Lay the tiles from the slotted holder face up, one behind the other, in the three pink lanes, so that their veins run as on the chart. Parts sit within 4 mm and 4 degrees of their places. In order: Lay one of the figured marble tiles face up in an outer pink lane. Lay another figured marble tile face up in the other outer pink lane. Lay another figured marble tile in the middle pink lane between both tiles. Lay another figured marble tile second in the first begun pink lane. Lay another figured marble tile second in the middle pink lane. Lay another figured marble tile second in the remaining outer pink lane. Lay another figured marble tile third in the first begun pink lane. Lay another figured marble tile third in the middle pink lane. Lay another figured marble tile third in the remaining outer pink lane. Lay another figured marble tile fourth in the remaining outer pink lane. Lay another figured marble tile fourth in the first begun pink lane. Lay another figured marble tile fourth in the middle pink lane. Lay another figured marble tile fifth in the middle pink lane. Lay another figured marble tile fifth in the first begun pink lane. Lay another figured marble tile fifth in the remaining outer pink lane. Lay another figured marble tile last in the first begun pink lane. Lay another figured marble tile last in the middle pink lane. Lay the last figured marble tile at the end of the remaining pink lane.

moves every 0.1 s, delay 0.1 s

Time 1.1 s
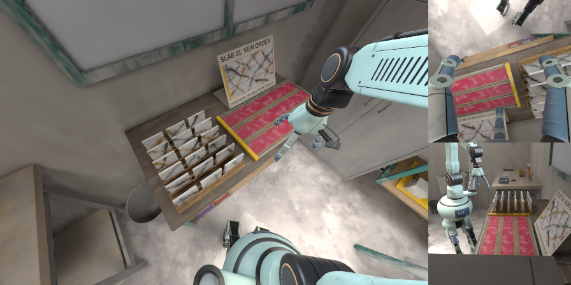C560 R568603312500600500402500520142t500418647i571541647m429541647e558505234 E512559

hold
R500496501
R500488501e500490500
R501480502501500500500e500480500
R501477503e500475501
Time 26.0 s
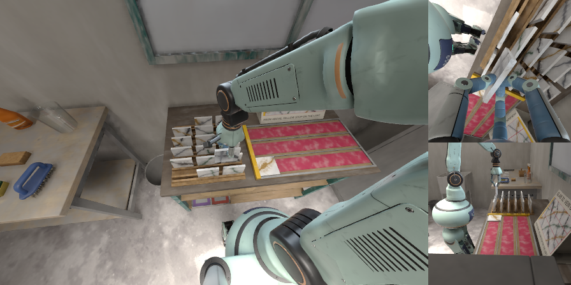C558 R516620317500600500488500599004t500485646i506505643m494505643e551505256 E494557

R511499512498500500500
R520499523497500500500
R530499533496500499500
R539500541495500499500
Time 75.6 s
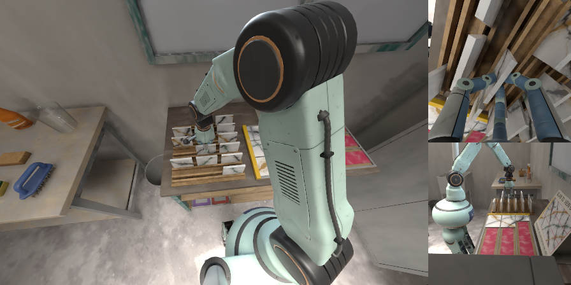C558 R493652340500600500489500599012t500485646i511507645m489507645e526524293 E494557

Rt500523486i476485482m524485481
R499496500t500524485i483486486m517486486
R499490500t500523487i481486484m520486484
R500479500
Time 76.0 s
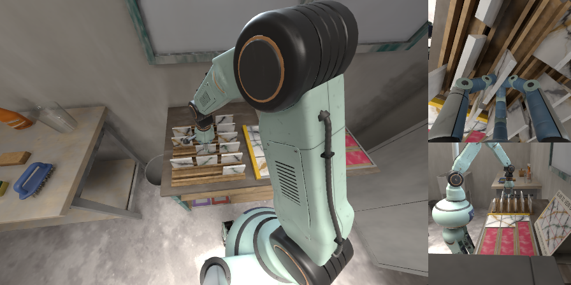C558 R493649340500600500489500599004t500486646i506506642m495506642e526524292 E494557

R500468500t500522487
R500456500
R501448500500501500500
R509449503500505501500
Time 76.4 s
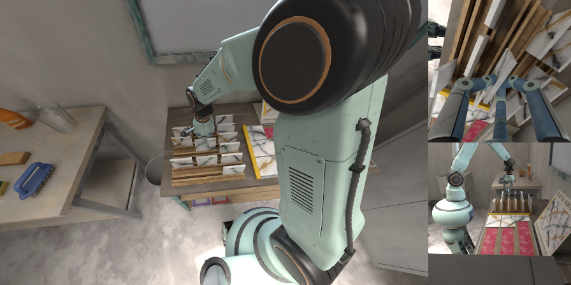C558 R493632340500600500489500599004t500486646i506506642m495506643e532517283 E494557

R519458506499509501500
R533472512499515502500
R544484517499521503500
R553492521498525504500
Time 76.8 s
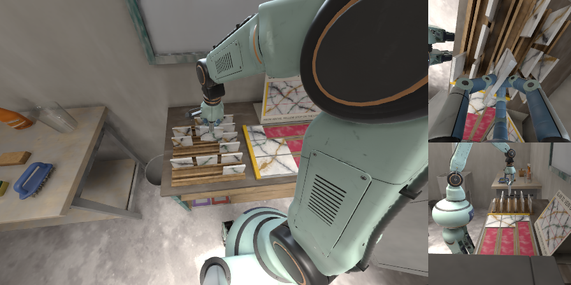C558 R509619346495600500516501599004t500486646i506506642m495506643e541512278 E494557

R558497523497527504500
R561500523497528504500
R561502522497528504500
R559506521497527503500
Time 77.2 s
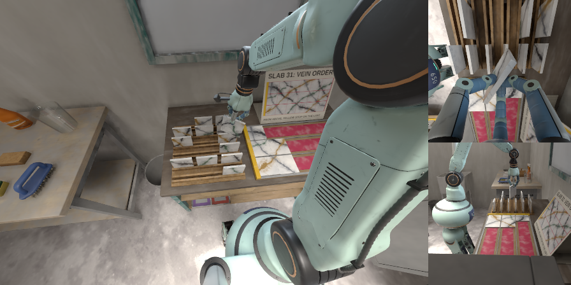C558 R535619356487599498555509583004t500486646i506506642m495506642e550513282 E494557

R558511520497527503500
R556515521496527503500
R555519522495526503500
R554522521495525503500
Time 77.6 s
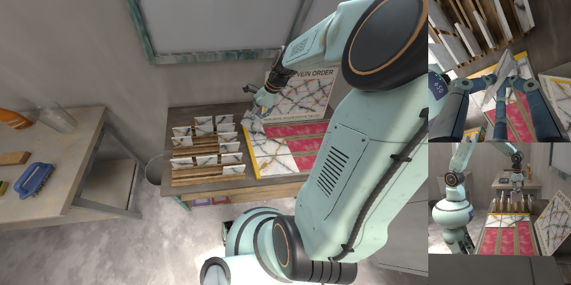C558 R556625364482598497580516558004t500486646i506506642m495506642e560519292 E494557

R554523519495525503500
R552525518495524503500
R548526517495522502500
R539526515496518501500
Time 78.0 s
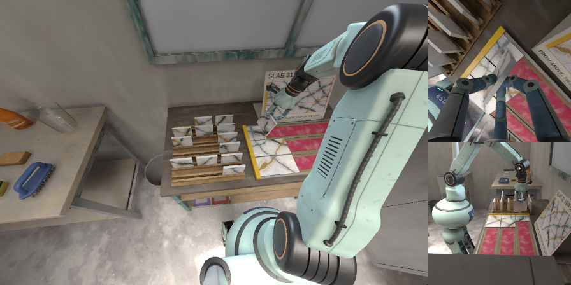C558 R581638374475597497595525521004t500486646i506506642m495506642e572529304 E494557

R528524512497513501500
R515518507499507501500
R506511503500503500500
R501505501
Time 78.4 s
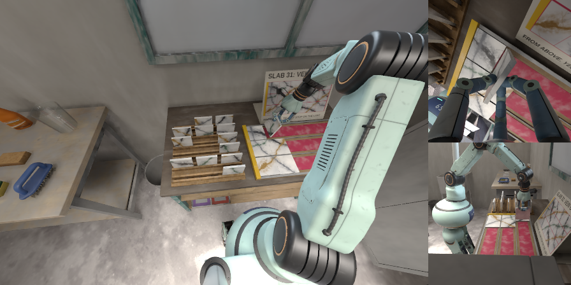C558 R587645376474596497596526511004t500486646i506506642m495506642e578537310 E494557

R500501500
hold
hold
R500503500503501502500
R499507499506501504500
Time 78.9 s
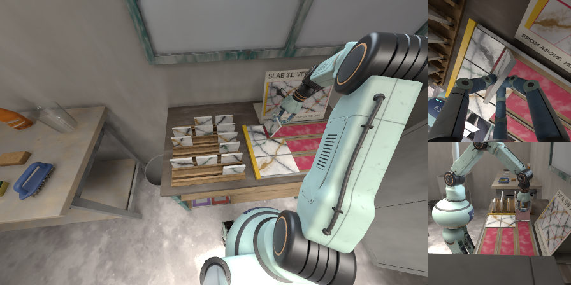C558 R587645376474596498596526511004t500486646i506506642m495506642e578537310 E494557

R499509498505501504500
R500508497503500502500
R500505496
R499502496499500500500
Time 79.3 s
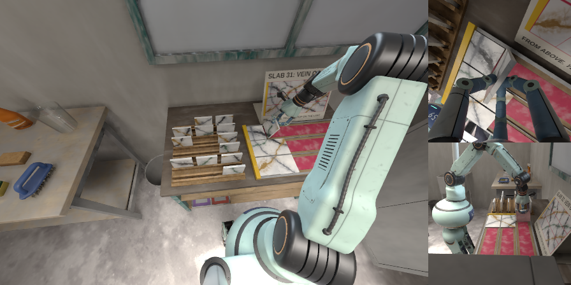C558 R587650375470595504595530512004t500486646i506506642m495506642e579536309 E494557

R499502501495500499500
R499505505492500499500t500517491i485489489m515489489
R501505505494500503500t500506498i495496497m505496497
R505503503497500507500t500499500i501500500m499500500
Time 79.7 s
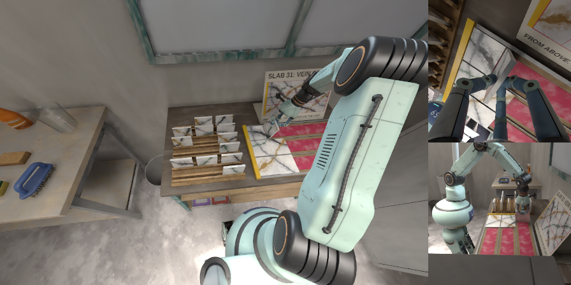C558 R587651376469595496595531509005t500485646i506506642m495506643e580541313 E494557

R510504501499500511500t500497500i503502500m497502500
R511506500499500513500t500496499i504503500m496502500
R510505501t500483499i516508502m483508502
R509504502t500479500i522511503m475512503
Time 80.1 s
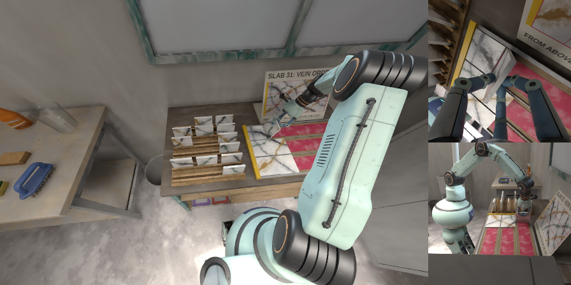C558 R590653377456589495589545509018t500478646i512510643m489510643e587548315 E494557

R509505502501500499500t500484501i520509503m475511503
R512507502i514506502m479508501
R512512502501499498500i509503501m488504500
R510516502i507501501m493502500
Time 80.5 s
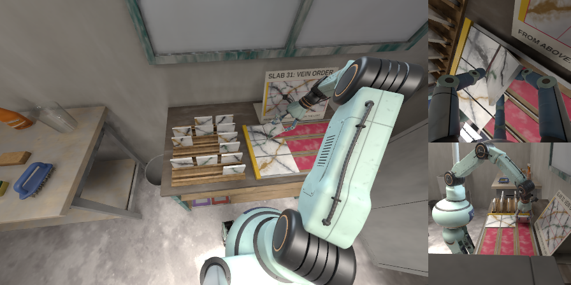C558 R595656378457590495590543510063t500462647i532520646m463521646e589551317 E494557

R506518501m498500500
R504519500m501499501
R503516501i501499500m503498501
R502512501i500499500m504497501
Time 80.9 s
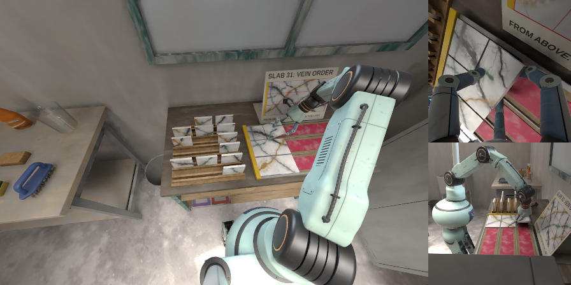C558 R598664378457590495590543510067t500462647i536520647m461522647e592556319 E494557

R503508500i499498500m505497500
R505505500i498498500m505496500
R506502500i497498500
R507500500i497499499m503497499
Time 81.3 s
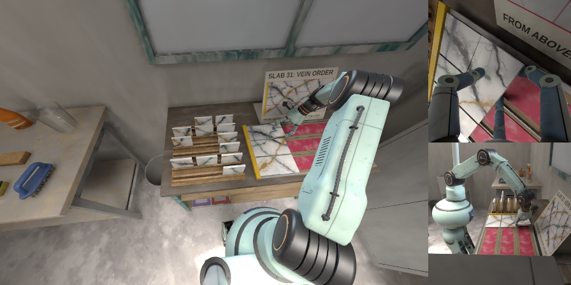C558 R600667378458590495590543510062t500462647i535519647m466519647e593559319 E494557

R507500500m503498499
R506500501i498499499
R506501501i499500500m501500500
R505501501m499501500
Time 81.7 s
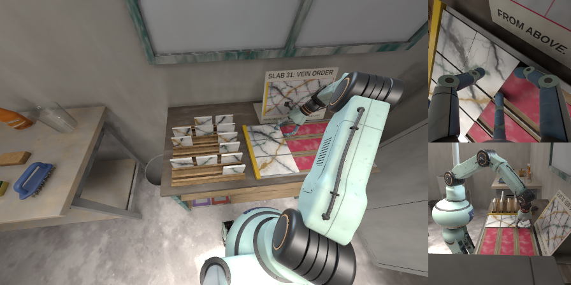C558 R603667379458590495590543510058t500462647i532518646m469518646e595560319 E494557

R500500500
R496499499
R494500499
R494500500i501500500
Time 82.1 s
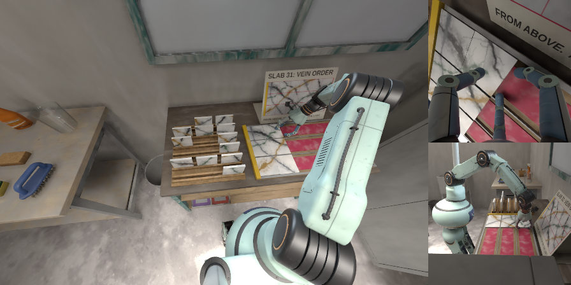C558 R602667378458590495590543510059t500462647i532519646m467519646e594560319 E494557

R495500500
R497500500
hold
R498501500
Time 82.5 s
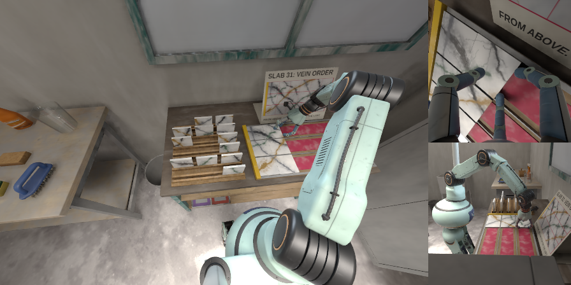C558 R600667379458591496590542510060t500462647i533520646m467520646e593559319 E494557

hold
hold
R502494500m500498501
R504488501t500503500i497497501m503496501
R503487500500499500500t500506499i494496499m506496499
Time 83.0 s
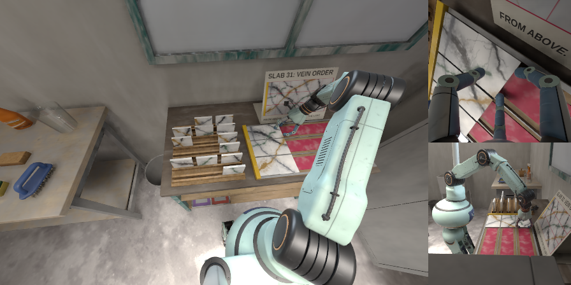C558 R601664379458591496590542510059t500463647i533519647m468519647e593558319 E494557

R497490498501498499500t500513497i485492496m514492495
R485489493503494498500t500504500i496498500m504498500
R473486487505490498500t500504499i495497499m506497499
R459485481507485496500t500509497i489494496m512493496
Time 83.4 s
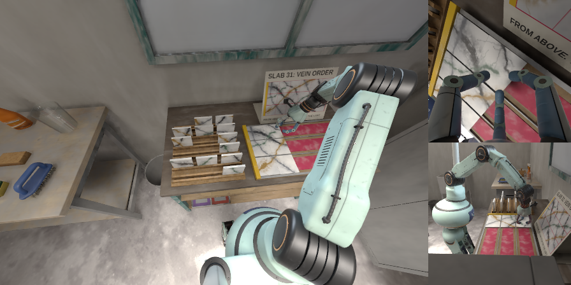C558 R595659376460592496590540520040t500471646i524514646m476514646e589549316 E494557

R449486475508480495500t500501500i498499500m502499500
R443486472508478495500t500505499i493496498m506496498
R441486471508477494500t500494503i507504504m492505504
R441486472507477494500t500496502
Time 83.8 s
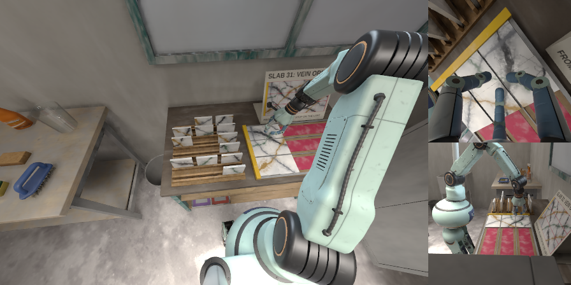C558 R572653364469595497581528552028t500476645i518511644m482510644e573532307 E494557

R440485471507476494500
R440485471506476494500
R440484470506476495500
R441485471505476495500i501500500
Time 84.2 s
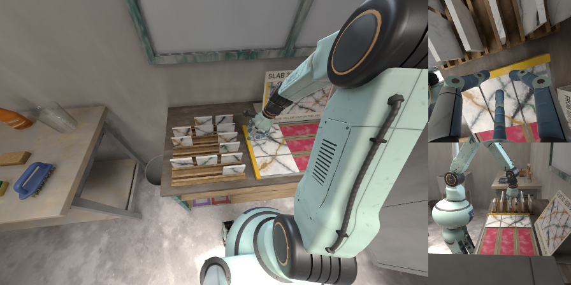C558 R546647351480598498558514580041t500472647i524514647m476514647e556520294 E494557

R441486471504476494500
R441489471503476494500
R439491471503475494500
R441493471503475495500
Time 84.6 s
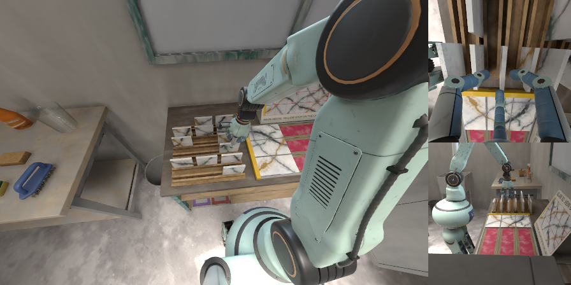C558 R517641336492600499521502598041t500471647i525514647m475514647e544514283 E494557

R443494472502476495500
R450498475501480495500
R459502480500483496500
R474503487499489498500
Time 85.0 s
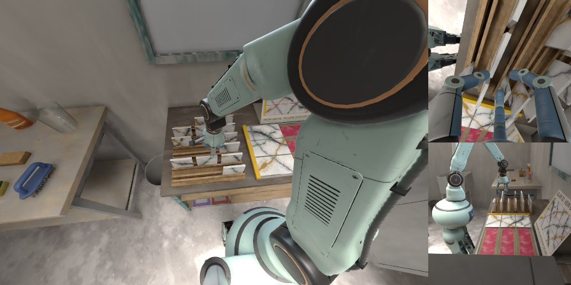C558 R497641326499600500492500600041t500471647i525514647m475514647e534514279 E494557

R486503493500494499500
R494502497
hold
hold
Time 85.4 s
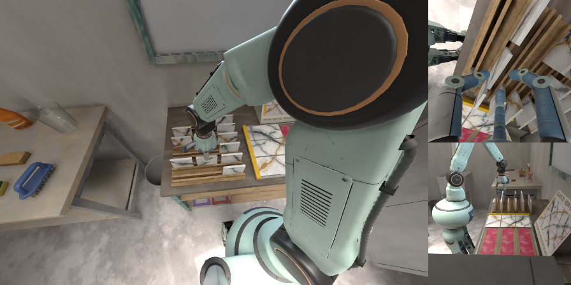C558 R494641324500600500488500599041t500471647i525514647m475514647e532515279 E494557

R500500501
R500501501
R500507501
R501513501
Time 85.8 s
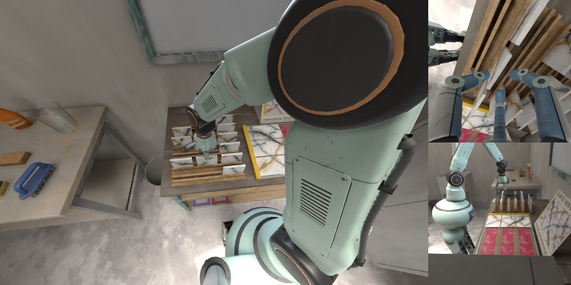C558 R494643325500600500489500599041t500471647i525514647m475514647e531515279 E494557

R501519501499500500500
R501522501t500506500i494497500m506496500
R501518500t500512500i489494500m511493500
R500510499t500512500i489494500m511493500
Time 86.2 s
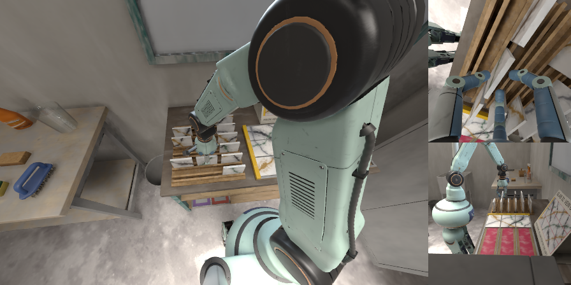C558 R495651325500600499489501599031t500477647i521512647m480512647e528519284 E494557

R500504499t500512500i489493499m511494499
Rt500504498i494496497m506497497
Rt500511494i486492491m515491491
Rt500518489i478487484m522486484
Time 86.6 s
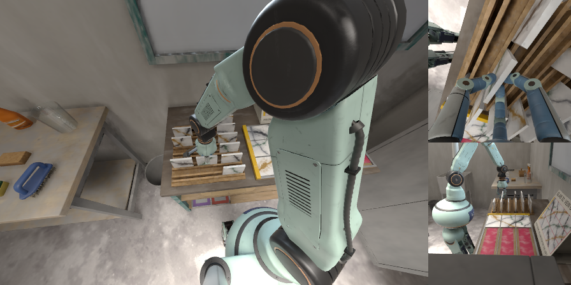C558 R495652325500600499489501599010t500485646i510507645m491507645e528519285 E494557

R500499500t500523486i477485482m523484482
R500495500t500524486i482486486m518485485
R500489500t500524485i479486483
R499478500m517485485
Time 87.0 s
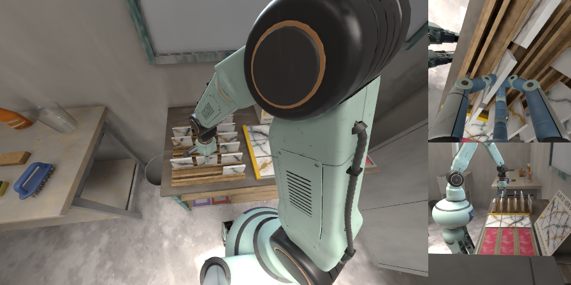C558 R495650324500600499489501599004t500486646i505506643m495506643e529518284 E494557

R499465500i480485483m516484486
R500453501
R503448501500502500500t500523486m521485482
R509451501500507500500i480486483
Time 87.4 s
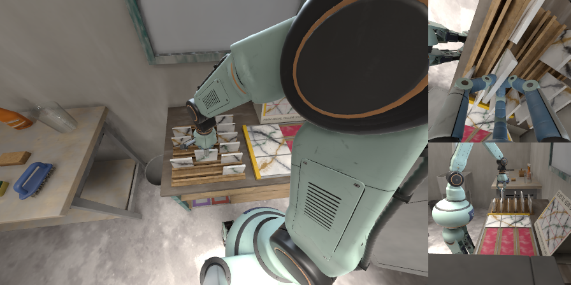C558 R495631325499600500490500599004t500486646i505506643m494506643e536511273 E494557

R516458501501512500500
R528472502501520500500
R539485502502527500500
R545494502502532500500
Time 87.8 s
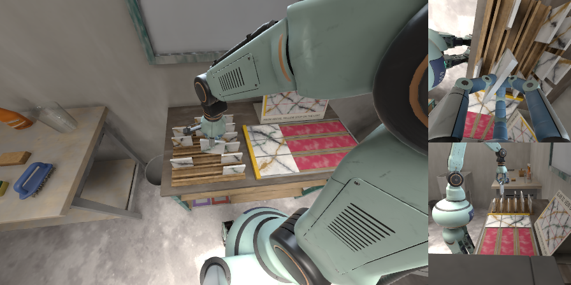C558 R507618326499600502519498598004t500486646i505506643m494506643e546507263 E494557

R548498502502534501500
R550502502503535502500
R550505502503536502500
R551508502503536502500
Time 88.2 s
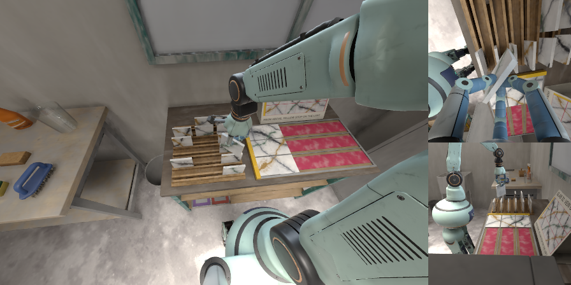C558 R528619327498600507566497575004t500486646i505506643m495506643e552505256 E494557

R550510502502535502500
R549510501502535502500
R549510501503535502500
R550511501503535503500
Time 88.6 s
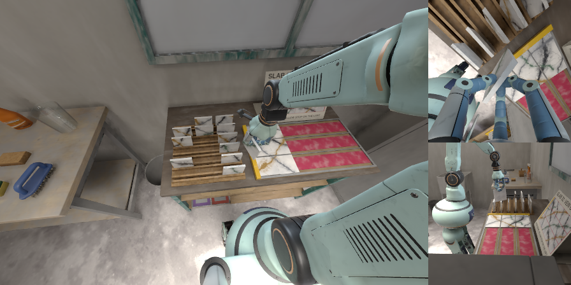C558 R553624328497599512597500525004t500486645i505506643m495506643e555505255 E494557

R550511501503535504500
R550512502502536504500
R550513502502535504500
R551512502502535505500
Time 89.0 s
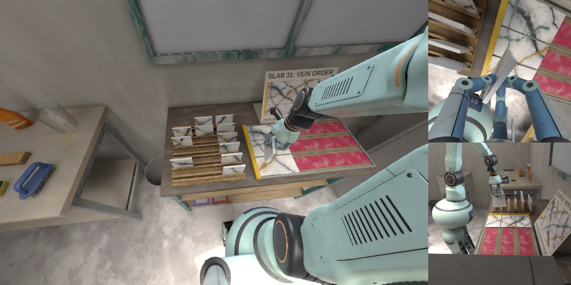C558 R574630329497599516596508473004t500486645i505506643m495506643e558506259 E494557

R550510502502535505500
R550510501502535505500
R550511501503535506500
R551510501503535506500
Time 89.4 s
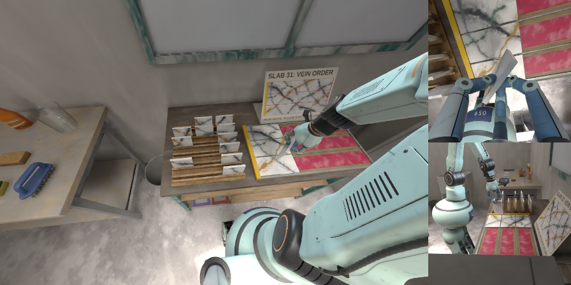C558 R596634330496598521568518428004t500486645i505506643m495506643e565508267 E494557

R550510501502534506500
R547512502501533507500
R544515502502531507500
R536516502502525505500
